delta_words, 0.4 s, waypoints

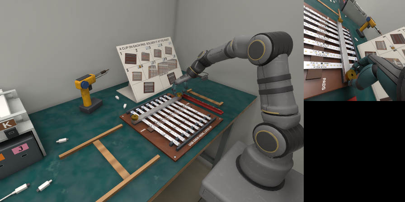R 152 415 754, 0 100 0, -100 0 4, 17, tips 5 23 104, 19 54 106, 3 53 105. Base. Camera 450, 1 52 85, 100 -2 0

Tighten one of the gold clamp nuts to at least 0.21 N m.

R down 1 away 1 tipaway 0 close 17t514536482i497474488m501489495 B500500500
